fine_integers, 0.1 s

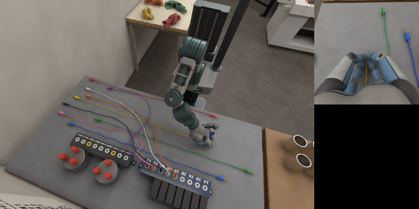R 544 256 30, -4 67 -74, 74 -48 -47, 7, tips 0 -9 159, 12 0 160, 0 17 161, -15 0 162. Base. Camera 929 117 806, -52 -22 -83, -42 91 2
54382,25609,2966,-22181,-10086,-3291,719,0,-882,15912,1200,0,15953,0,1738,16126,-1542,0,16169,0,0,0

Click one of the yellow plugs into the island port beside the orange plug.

54370,25738,2936,-22177,-10079,-3272,0,0,-464,15674,686,0,15660,0,690,15624,-500,0,15638,-5,2,3
